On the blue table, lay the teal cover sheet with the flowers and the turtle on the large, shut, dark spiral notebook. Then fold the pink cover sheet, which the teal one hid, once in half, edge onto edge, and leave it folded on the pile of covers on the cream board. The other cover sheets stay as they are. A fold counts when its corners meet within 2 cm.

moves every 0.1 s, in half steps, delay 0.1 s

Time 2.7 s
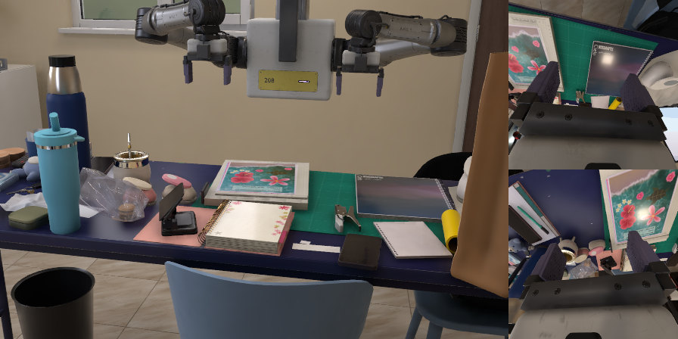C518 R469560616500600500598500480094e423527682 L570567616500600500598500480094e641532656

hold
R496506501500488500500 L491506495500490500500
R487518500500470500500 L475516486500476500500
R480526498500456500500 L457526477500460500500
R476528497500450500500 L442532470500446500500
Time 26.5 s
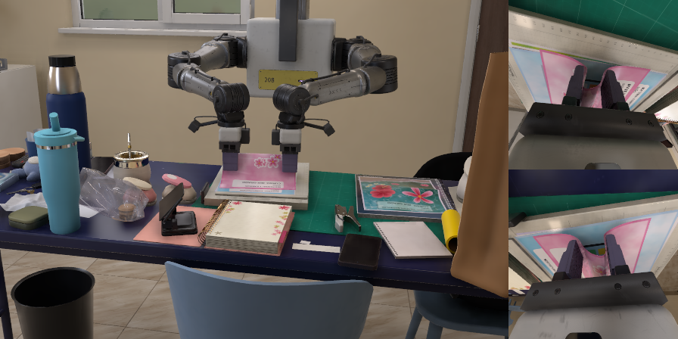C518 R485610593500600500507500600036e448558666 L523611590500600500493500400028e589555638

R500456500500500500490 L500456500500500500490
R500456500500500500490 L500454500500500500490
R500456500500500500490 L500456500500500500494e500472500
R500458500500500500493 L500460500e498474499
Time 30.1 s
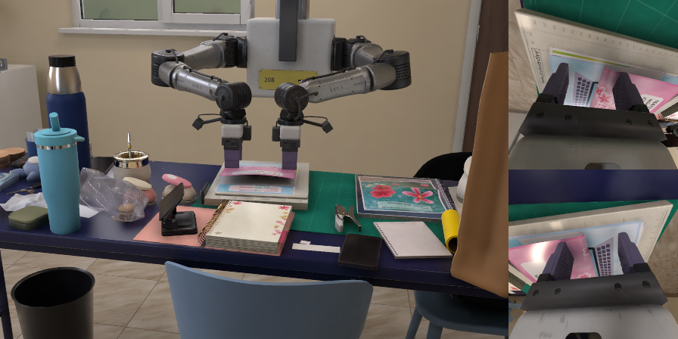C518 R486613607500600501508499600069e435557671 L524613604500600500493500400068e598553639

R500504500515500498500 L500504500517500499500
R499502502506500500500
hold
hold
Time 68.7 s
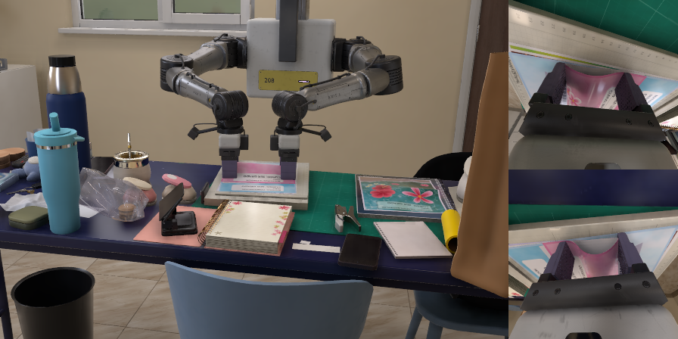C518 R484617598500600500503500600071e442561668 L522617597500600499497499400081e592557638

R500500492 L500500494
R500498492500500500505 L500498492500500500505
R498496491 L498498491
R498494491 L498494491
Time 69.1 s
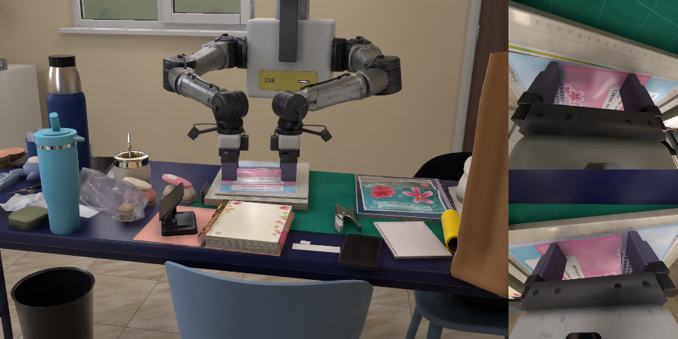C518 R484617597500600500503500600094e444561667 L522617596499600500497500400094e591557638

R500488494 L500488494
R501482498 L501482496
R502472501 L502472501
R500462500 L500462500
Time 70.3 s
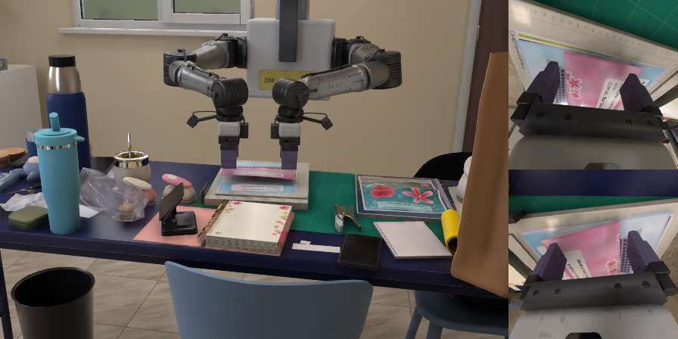C518 R484609596500600500503500600094e445557667 L522609595500600500497500400094e591553638

hold
hold
hold
R499502510498500499474 L500500508500500500474
R501502519 L501502519
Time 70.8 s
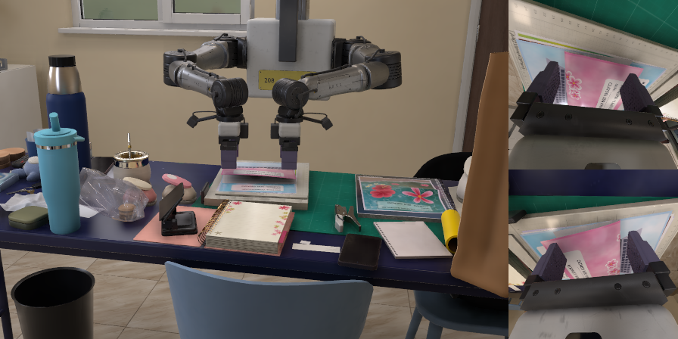C518 R484609596500600500503500600094e445557667 L522609595500600500497500400094e591553638

R500504521 L500504521
R501508517 L502508515498500499500
R500514508 L502514507
R499520502 L499520502e496502499
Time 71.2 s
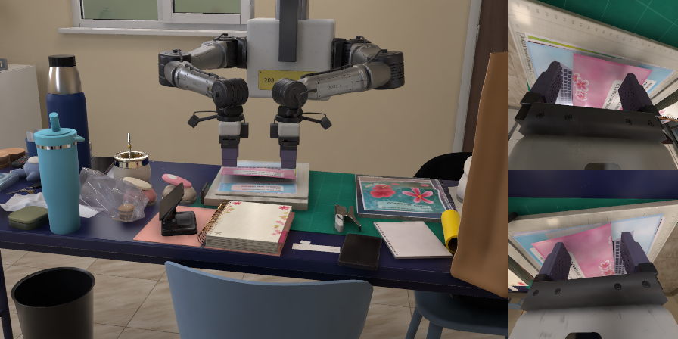C518 R484610600500600499503501600073e440557668 L522610598500600499497499400084e593553638

R500528500e502506501 L499528502
R500530500 L500530500
R500528500499500502500 L500528500
R502526501 L500524500
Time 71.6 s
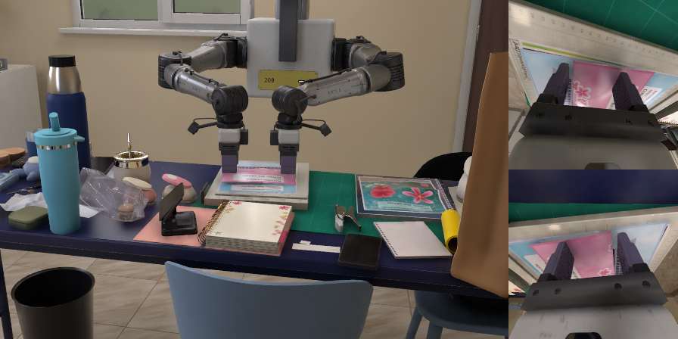C518 R484615600500600499503501600068e441559668 L522615599500600499497499400068e593555638

R500520500 L500520500
R500520500 L502520501
R499520502500500500494 L501522502500500500494
R501520504
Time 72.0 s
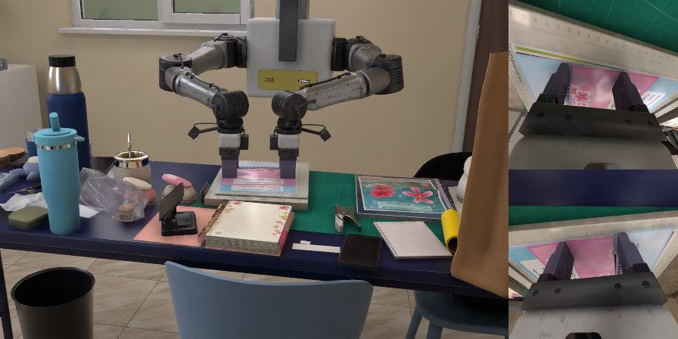C518 R484617599500600499503501600068e441561668 L522617598500600499497499400068e593556638

hold
hold
hold
hold
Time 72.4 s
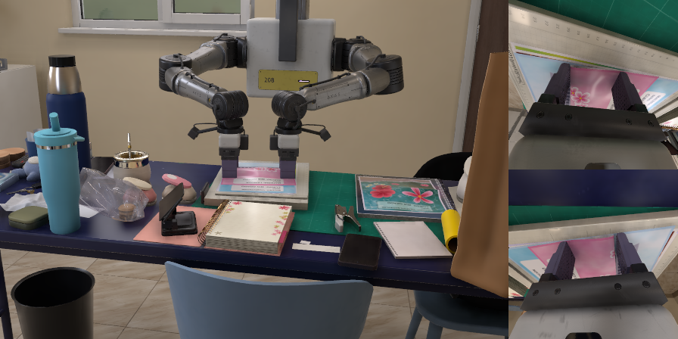C518 R484617599500600499503501600065e441561668 L522617598500600499497499400065e593556638

R500520506500500500491 L503522505500500500490
R500520508 L502522507
R501520511500500500490 L503522511500500500490
R500520513 L502522513
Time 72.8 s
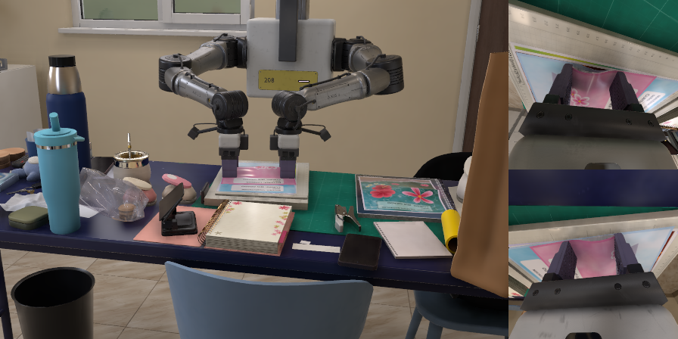C518 R484617599500600499503501600058e441561669 L522617598499600499497499400058e593556638

R500520515501500502490 L502522513501502498490
R501520517 L503522518
R501520517500500500490 L503522518501500498490
R501520519 L503522518502500501490
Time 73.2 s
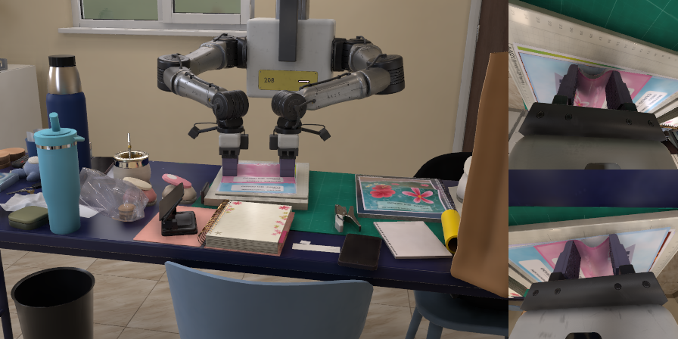C518 R484617600500600499503501600045e440561669 L522617599499600499497499400043e593556638

R501520517 L503522518
R501520517 L503522518
hold
hold
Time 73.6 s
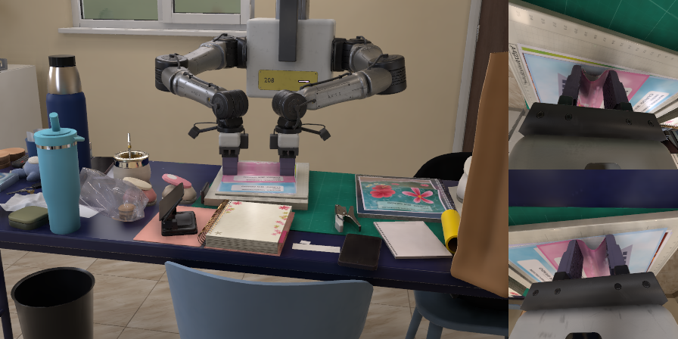C518 R484617601500600498503502600037e438561670 L522617600499600498497498400036e594556638

R501504511500500500500 L501504511500500500500
hold
hold
L501504502502500501503
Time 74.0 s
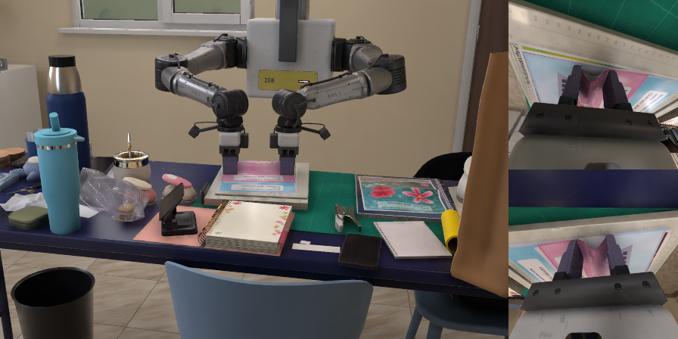C518 R485617603501600498504502600037e438561670 L522617601499600498497498400035e595556638

hold
R501506502502500501508 L501506502501500498510
R499504502504500501500 L501506502503502497500
R501504502504498501516 L503504503505502497512
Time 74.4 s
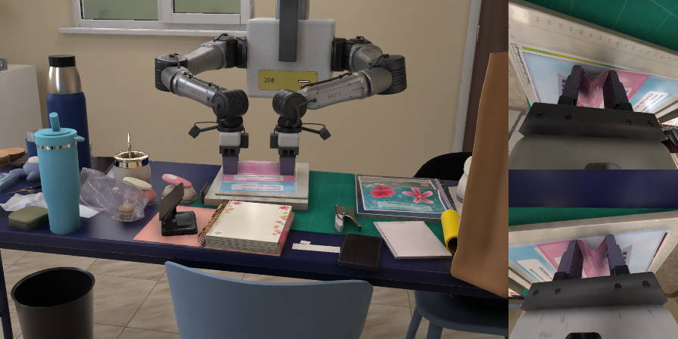C518 R485617602501600498504502600037e438561670 L522617601499600498497498400041e595556638

R500502500504498501500 L502504499
R499502496502500501521 L502502494501500498508
R500500492 L502502492
R500500492502500501511 L500500492500500500508
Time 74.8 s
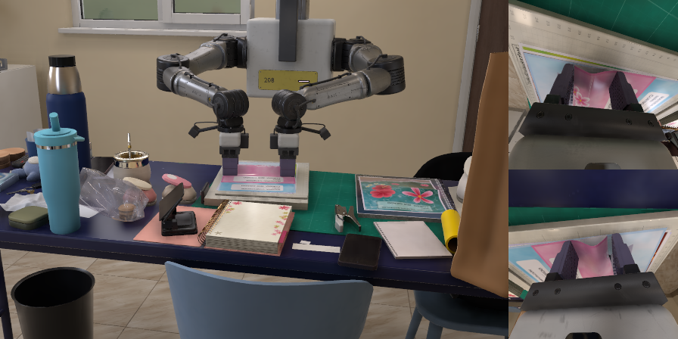C518 R485617602500600500503500600058e439561669 L522617601500600500496500400060e594556638

R500498492 L500498492
R500494492500500500511 L500496492502500501512
R498490491 L498490491
R498486491500500500517 L498486491500500500517
